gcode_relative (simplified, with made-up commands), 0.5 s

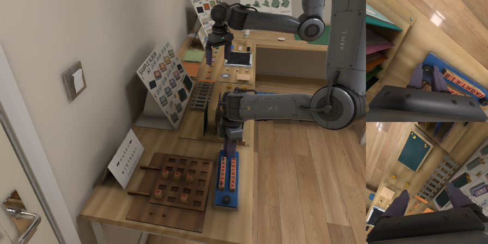R 340 -272 210, 0 0 -100, 71 71 0, 94. L 246 150 38, 0 0 -100, -42 91 0, 25. Base. Camera 238 953 735, 18 -79 -58, -98 -20 -2

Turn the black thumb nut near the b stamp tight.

T2 G91 G1 X-0.4 Y-0.6 Z0.0 A0.1 B0.0 C-19.7 S19.8
